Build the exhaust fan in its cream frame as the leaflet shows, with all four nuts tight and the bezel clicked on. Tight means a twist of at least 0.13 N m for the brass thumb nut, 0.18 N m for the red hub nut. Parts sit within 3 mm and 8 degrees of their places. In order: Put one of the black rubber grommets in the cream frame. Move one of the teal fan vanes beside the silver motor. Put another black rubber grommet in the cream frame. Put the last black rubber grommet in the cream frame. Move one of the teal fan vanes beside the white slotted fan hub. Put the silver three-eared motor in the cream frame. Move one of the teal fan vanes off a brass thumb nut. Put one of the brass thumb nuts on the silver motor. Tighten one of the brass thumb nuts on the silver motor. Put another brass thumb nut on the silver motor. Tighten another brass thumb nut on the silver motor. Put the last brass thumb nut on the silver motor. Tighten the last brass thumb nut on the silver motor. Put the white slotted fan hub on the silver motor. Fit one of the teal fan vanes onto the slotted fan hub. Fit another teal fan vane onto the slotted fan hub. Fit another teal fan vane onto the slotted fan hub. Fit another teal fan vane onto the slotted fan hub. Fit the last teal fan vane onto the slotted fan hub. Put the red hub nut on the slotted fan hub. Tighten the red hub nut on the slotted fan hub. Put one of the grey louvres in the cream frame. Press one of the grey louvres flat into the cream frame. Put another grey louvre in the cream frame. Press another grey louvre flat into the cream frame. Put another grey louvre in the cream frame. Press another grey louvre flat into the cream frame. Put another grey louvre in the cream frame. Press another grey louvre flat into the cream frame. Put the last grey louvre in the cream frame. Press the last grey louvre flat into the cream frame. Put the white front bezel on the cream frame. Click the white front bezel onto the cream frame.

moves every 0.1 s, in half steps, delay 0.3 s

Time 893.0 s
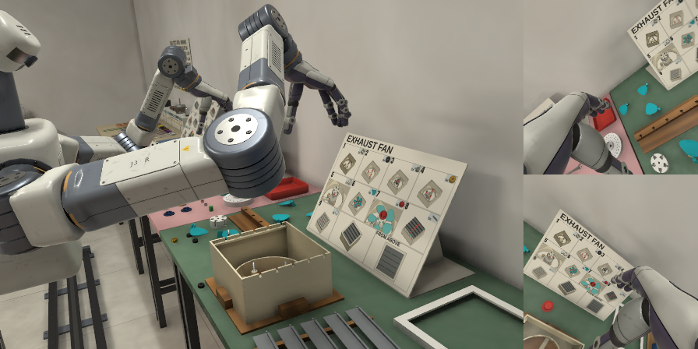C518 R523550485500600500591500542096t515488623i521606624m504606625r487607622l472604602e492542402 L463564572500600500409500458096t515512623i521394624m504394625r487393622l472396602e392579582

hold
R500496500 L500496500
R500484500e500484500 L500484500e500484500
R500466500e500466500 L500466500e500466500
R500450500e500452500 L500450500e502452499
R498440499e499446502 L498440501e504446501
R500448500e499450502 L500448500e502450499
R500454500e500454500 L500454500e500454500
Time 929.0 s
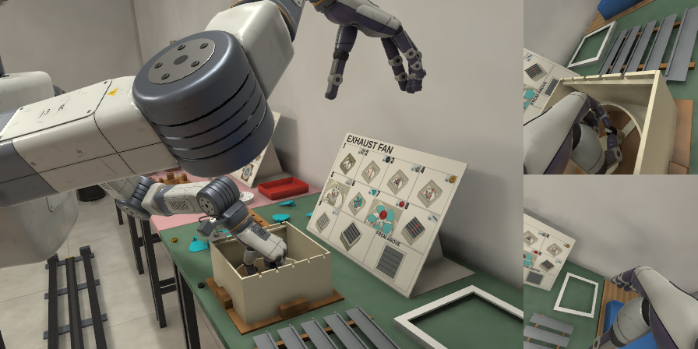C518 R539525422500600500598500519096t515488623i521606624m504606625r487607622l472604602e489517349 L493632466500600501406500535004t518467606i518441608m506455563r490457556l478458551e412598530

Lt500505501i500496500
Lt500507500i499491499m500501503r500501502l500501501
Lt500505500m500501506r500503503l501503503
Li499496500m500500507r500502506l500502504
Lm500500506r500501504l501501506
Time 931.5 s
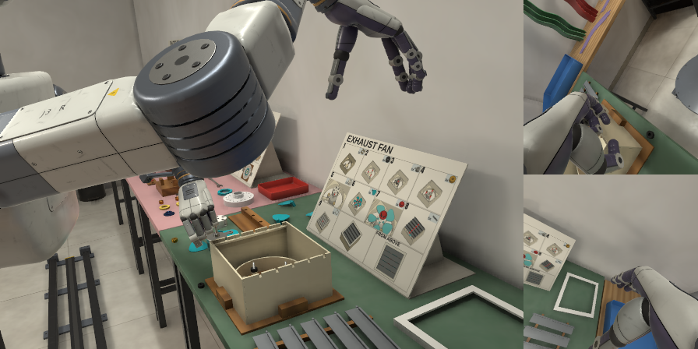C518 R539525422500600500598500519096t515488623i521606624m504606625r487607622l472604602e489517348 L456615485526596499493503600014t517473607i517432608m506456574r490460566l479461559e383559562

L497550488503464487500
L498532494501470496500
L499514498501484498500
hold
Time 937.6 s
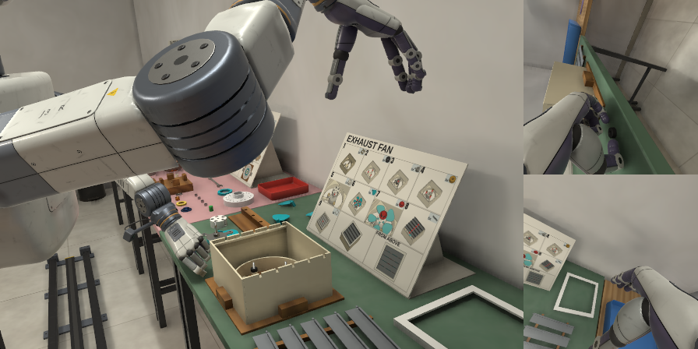C518 R539525422500600500598500519096t515488623i521606624m504606625r487607622l472604602e489517349 L452640503550586515467503594015t516473606i517431608m506456574r490460565l478461559e368554562

L499482502496518524500i500499502m500500503r500500502l500500502
L500488500493518522500r500499503
L502488499493520522500r500500502
L502488499494520524500t500501500r500500502l500500502
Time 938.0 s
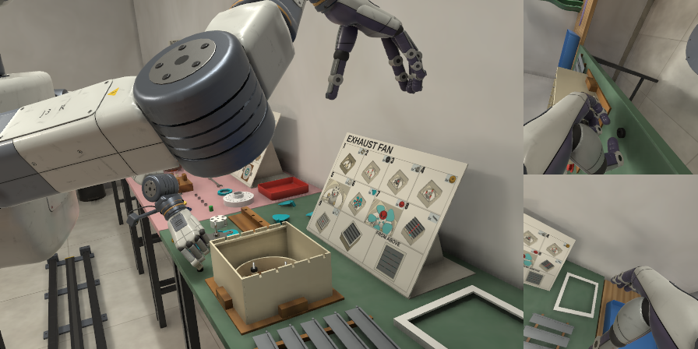C518 R539525421500600500598500519096t515488623i521606624m504606625r487607622l472604602e489517349 L451635503541591509476502597012t517472606i518433607m506456571r490460562l479461556e374546565

L506482498495528536500
L506480498496538549500
L506490498499536544500
L504510499502524531500
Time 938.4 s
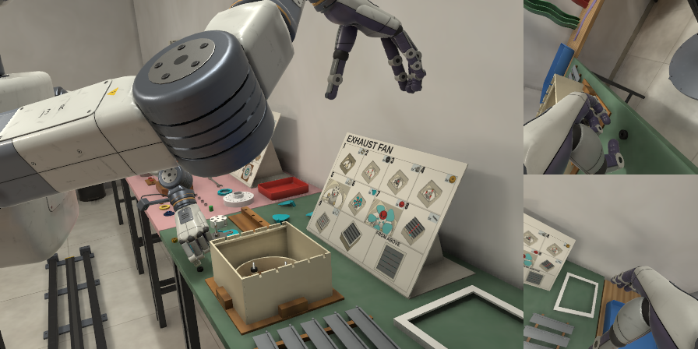C518 R539525422500600500598500519096t515488623i521606624m504606625r487607622l472604602e489517349 L451633503526597500489503599014t517473606i518433608m506456574r490460565l479461559e377548564

L502518499502510516500
L500512500
hold
hold
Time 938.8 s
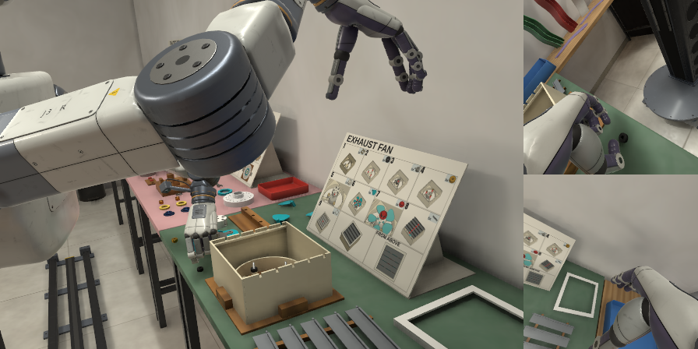C518 R539525422500600500598500519096t515488623i521606624m504606625r487607622l472604602e489517349 L451633502501600497509503600015t517474606i518433608m506456574r490460566l479461560e385562561

hold
L501516502
L501530502
L498536501
L500528500
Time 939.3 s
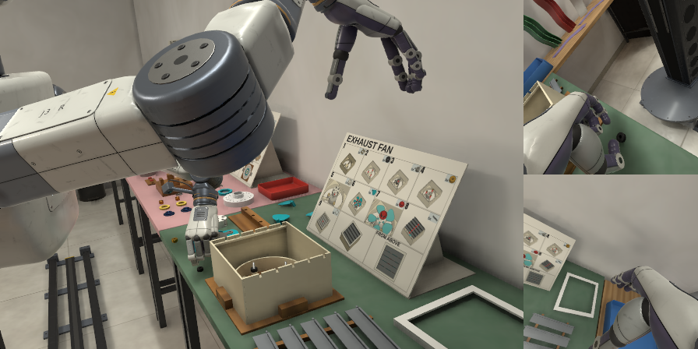C518 R539525422500600500598500519096t515488623i521606624m504606625r487607622l472604602e489517349 L451634502499600497509503600015t517474606i518433608m506456574r490460566l479461560e386564561

L500522500
L500516500
L500510500
hold
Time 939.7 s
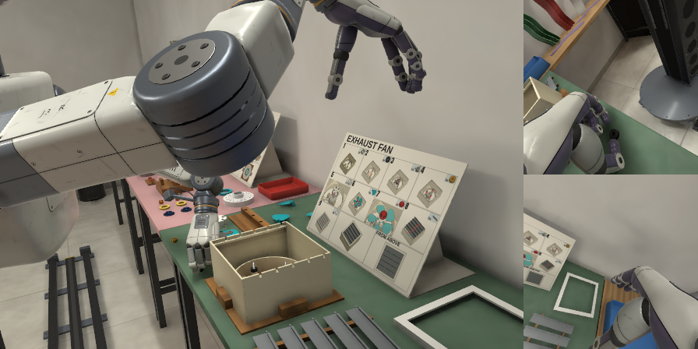C518 R539525422500600500598500519096t515488623i521606624m504606625r487607622l472604602e489517349 L450639503499600497509503600015t517474606i518433608m506456574r490460566l479461560e387567559

hold
hold
Lt500495500i500505500
hold
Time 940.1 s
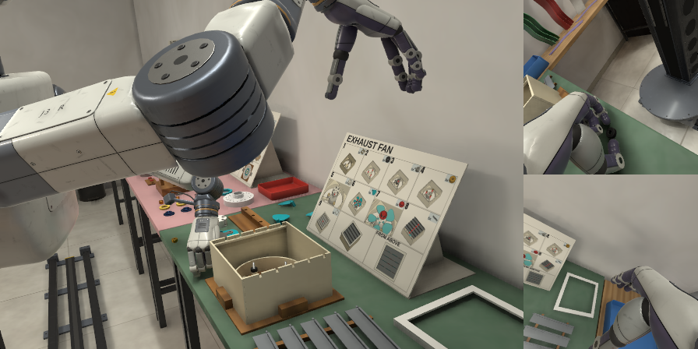C518 R539525421500600500598500519096t515488623i521606624m504606625r487607622l472604602e489517349 L451641502499600497509503600015t517474606i518433608m506456574r490460566l479461560e387568559

Li500505500
Li500505500
Li500505500
Lt500498500i500505500
Lt500499500i500500501
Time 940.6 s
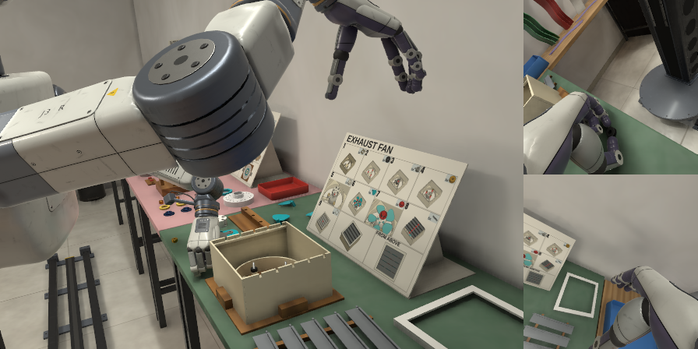C518 R539525421500600500598500519096t515488623i521606624m504606625r487607622l472604602e489517349 L451641502500600497509503600008t517469606i518438608m506456574r490460566l479461560e387568559

Li500501499r500500499l500500499
Lt501497498i501503498m500500497r500500497l501500497
hold
Lt501496499i501505499m500500497r500500497l501499497
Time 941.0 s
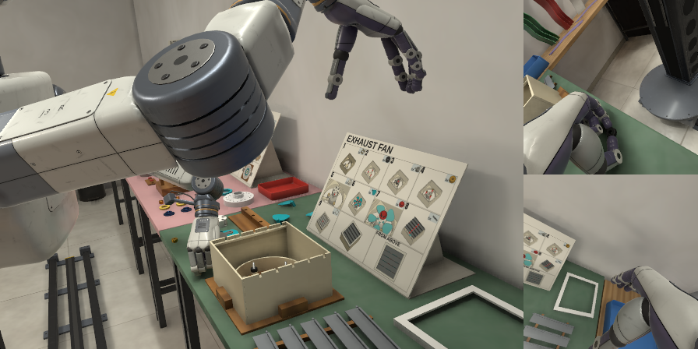C518 R539525421500600500598500519096t515488623i521606624m504606625r487607622l472604602e489517349 L451641502500600497509503600005t517468606i518441608m506456574r490460566l479461560e387568559

Lt500497499m500500497r500500497l501500497
Lm500500497
Li500505498m500500497r500500497l500500498
hold
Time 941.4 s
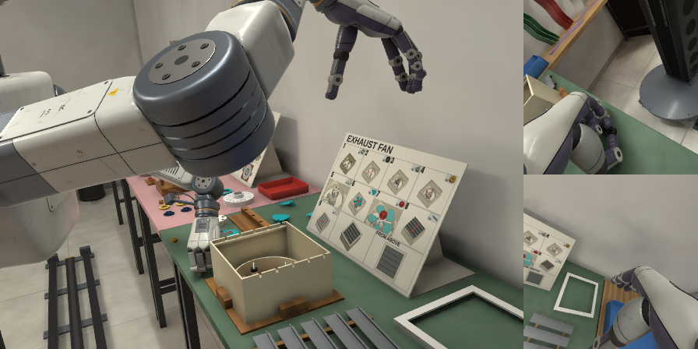C518 R539525421500600500598500519096t515488623i521606624m504606625r487607622l472604602e489517349 L451641502499600497509503600004t518467606i519441607m507456571r490460563l479460556e387568559

L501500502i501505498m500500497r500499497l500500498
L501492502
L500480500m500500497r499499498l500499498
L500458500
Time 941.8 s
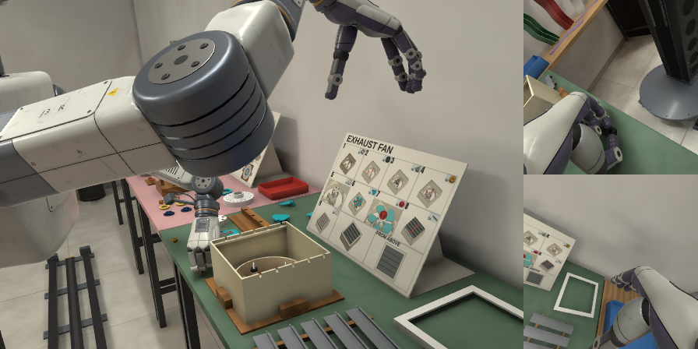C518 R539525421500600500598500519096t515488623i521606624m504606625r487607622l472604602e489517349 L451641502499600497509503600003t518467606i518441608m507456567r490460560l479460554e387568559

L500438500
L500412500m500499499r500499499l500499499
L502396499e497446519
L513386495
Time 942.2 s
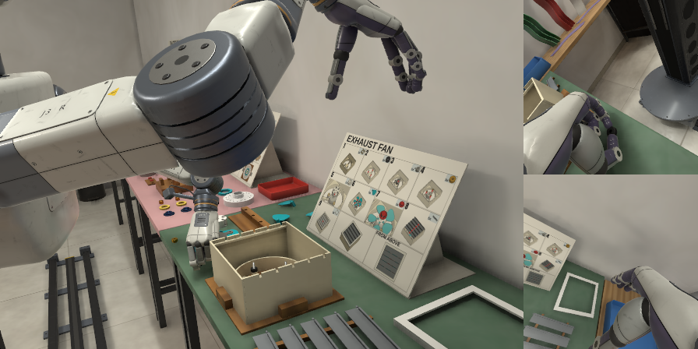C518 R539525422500600500598500519096t515488623i521606624m504606625r487607622l472604602e489517349 L451636503499600497509503600003t518467606i519441608m507456564r490459557l479460552e386566560

L529394486500496500500
L558412475498492501500
L582440464498488501500
L601472457498486501500
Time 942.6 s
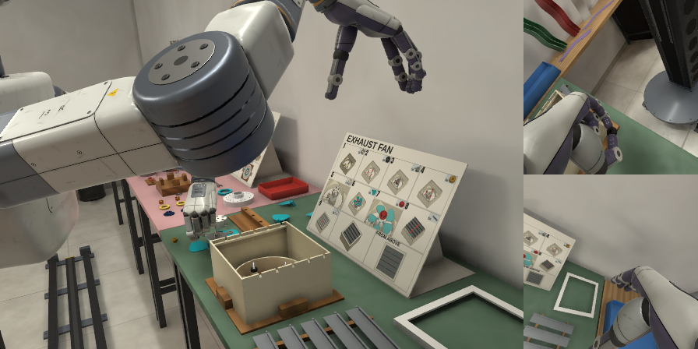C518 R539525422500600500598500519096t515488623i521606624m504606625r487607622l472604602e489517349 L452616502500600497509503600004t518467606i519441608m507455563r490458556l478459551e386557563

L606496454500486500500
L607516452500486500500
L603530453502486499500
L600544455502486499500
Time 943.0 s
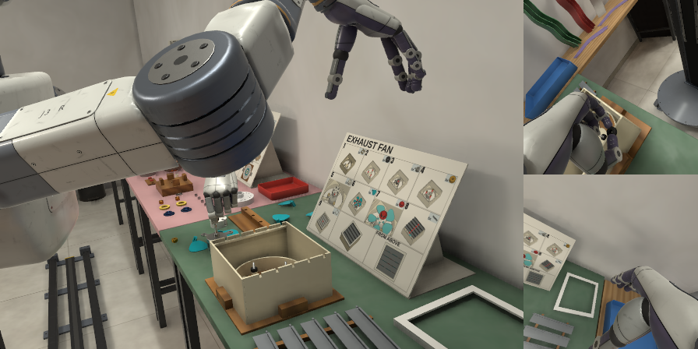C518 R539525422500600500598500519096t515488623i521606624m504606625r487607622l472604602e488517349 L468605495500600496501504600004t518467606i519441608m507455563r490458556l478459551e398564560

L597554458499486498500
L591560460499486498500
L584560464501488498500
L561554474501490498500
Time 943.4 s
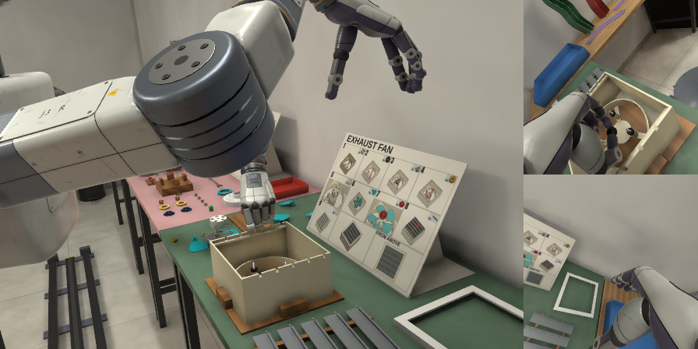C518 R539525421500600500598500519096t515488623i521606624m504606625r487607622l472604602e488517349 L488612486499600497491503600004t518467606i519441608m507455563r490458556l478459551e417574550

L537546484e522512474
L515528494e508504490
hold
L501504502
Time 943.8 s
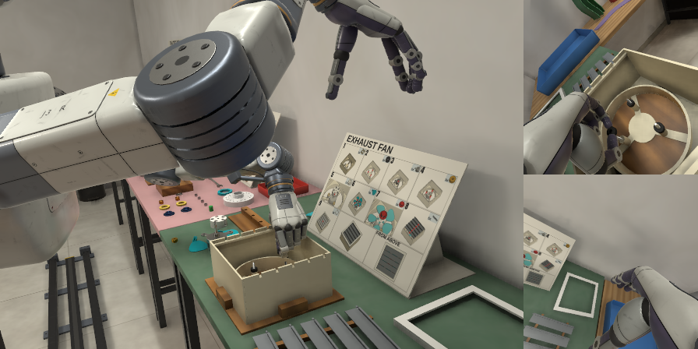C518 R539525421500600500598500519096t515488623i521606624m504606625r487607622l472604602e488517349 L503622480500600497484503599004t518467606i519441608m507455563r490458556l478459551e428580539

hold
Lt499498499i501506497r500499499
hold
hold
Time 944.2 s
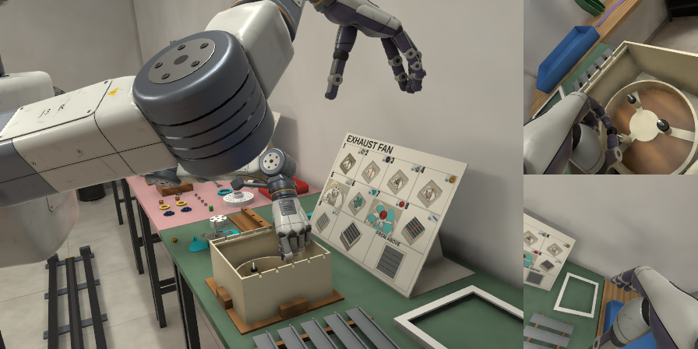C518 R539525422500600500598500519096t515488623i521606624m504606625r487607622l472604602e489517349 L504625479501600497484503599004t518467606i519441608m507455563r490458556l478459551e429581538

L501504502499500498500
L501510502499500496500
L501512502
L500512500
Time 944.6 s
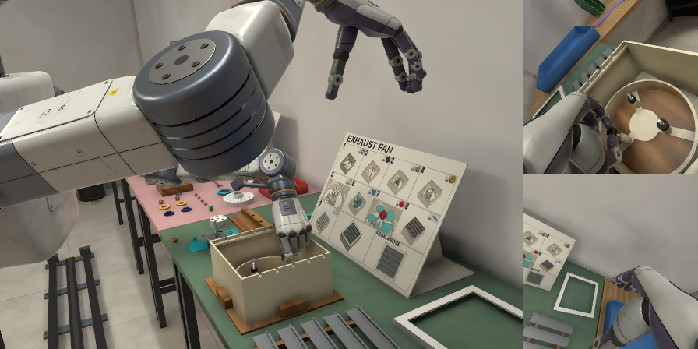C518 R539525422500600500598500519096t515488623i521606624m504606625r487607622l472604602e489517349 L504625479501600497484503599004t518467606i519441608m507455563r490457556l478459551e429581538

L500516500
L498520501
L498524501
L500524500
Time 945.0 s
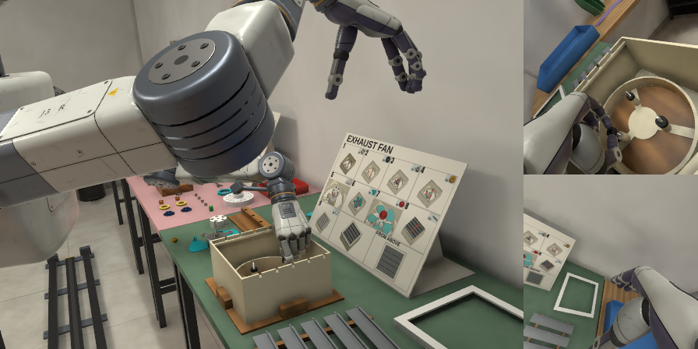C518 R539525422500600500598500519096t515488623i521606624m504606625r487607622l472604602e489517349 L504627480503600496484504599004t518467606i519441608m507455563r490457556l478459551e428582538

L500516500
L500506500499500498500
hold
hold
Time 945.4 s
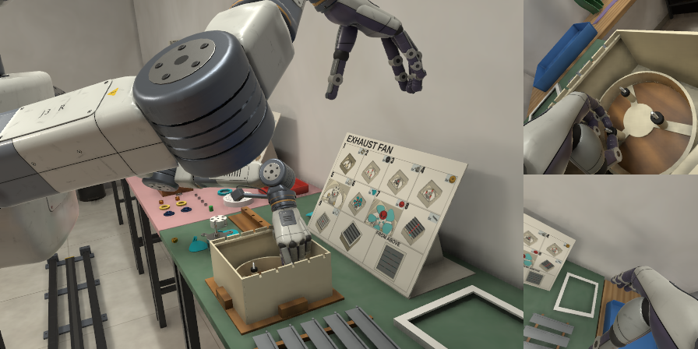C518 R539525421500600500598500519096t515488623i521606624m504606625r487607622l472604602e489517349 L504632480502600496484504599004t518467606i519441608m507455563r490457556l478459551e428583537

Li501504498
Lt500499500i500501499
Lt500501500i500499500
Lt500504500i499497500
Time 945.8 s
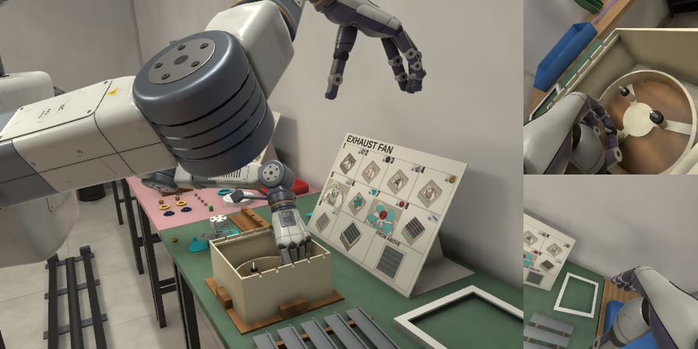C518 R539525421500600500598500519096t515488623i521606624m504606625r487607622l472604602e489517349 L504632480503600496484504599004t518467606i519441608m507455563r490457556l478459551e427583537

Lt500506500i500495500
Lt500507500i499493499m500501505r500502504l500500503
Lt500503500m500500506r500501504l500501503
Li499498500m500500506r500502507l501502506
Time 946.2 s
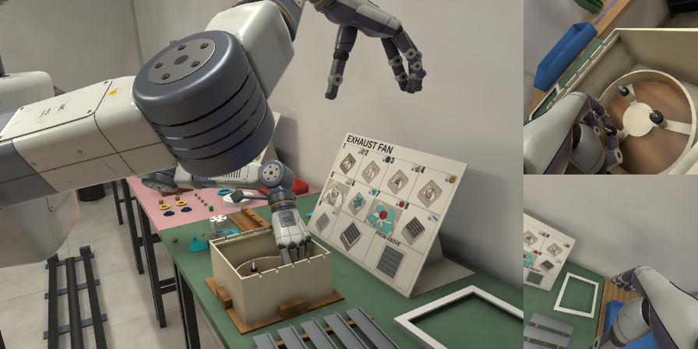C518 R539525422500600500598500519096t515488623i521606624m504606625r487607622l472604602e489517349 L504632480503600496484504599007t518469606i518439608m507455563r490457556l478459551e427583537

Lt500499500m500500506l500501504
Lm500501505r500500504l500500503
L500496500r500500502l500500502
L502480499r500500502
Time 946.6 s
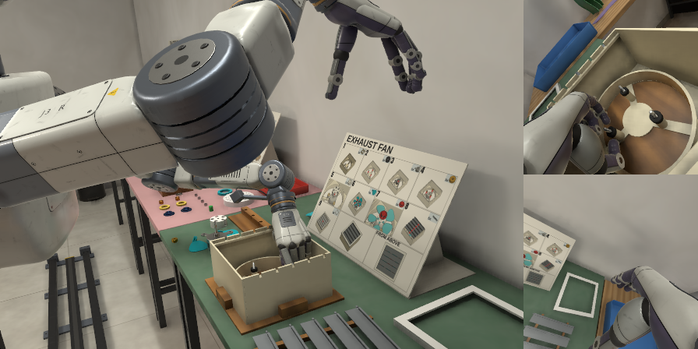C518 R539525422500600500598500519096t515488623i521606624m504606625r487607622l472604602e489517349 L504632480503600496484504599015t518474606i517433608m507456570r490459562l479460556e427584537

L502458499
L500432500r500500502l501500501
L500416506500498500500r500500501
L499414529498490501500
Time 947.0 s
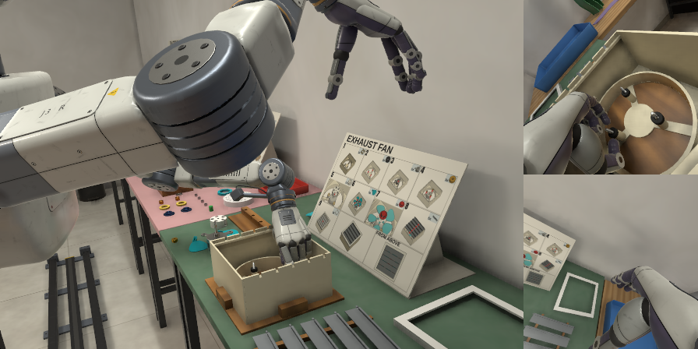C518 R539525422500600500598500519096t515488623i521606624m504606625r487607622l472604602e489517349 L504630480503600496484504599013t518473606i517433608m507457574r490460565l478460558e427583537

L499420558496482501500
L496446588496474501500
L495472607496470501500
L495492615496466501500e440474547
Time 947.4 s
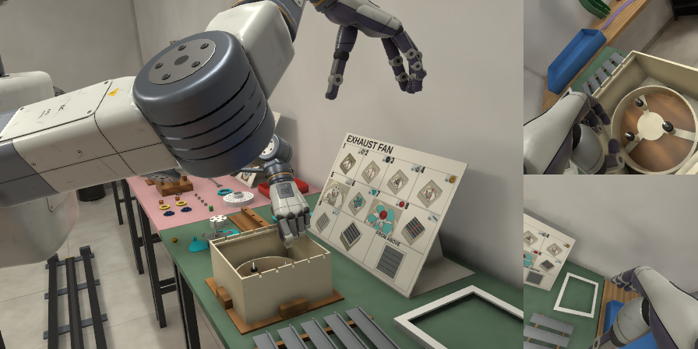C518 R539525421500600500598500519096t515488623i521606624m504606625r487607622l472604602e489517349 L504614483504600496480505598013t518473606i517433608m507457574r490460566l479460559e428578541

L495500617496466501500
L495504615496466499500
L494510613496466499500
L494516613496466499500
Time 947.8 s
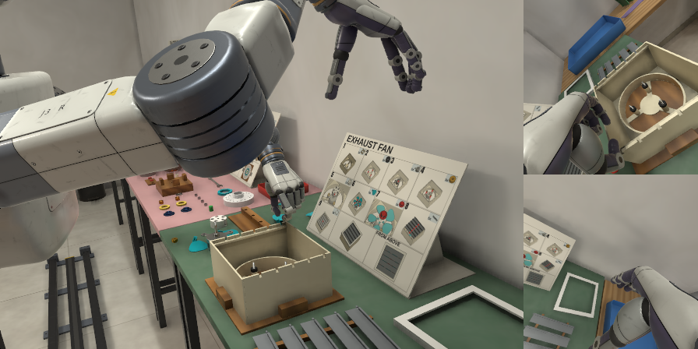C518 R539525422500600500598500519096t515488623i521606624m504606625r487607622l472604602e489517349 L503608503504600494460507591013t518473606i517433608m507457574r490460566l479460559e419573550

L494520613498466499500
L495526615498466499500
L494530611498466499500
L493536609497468497500
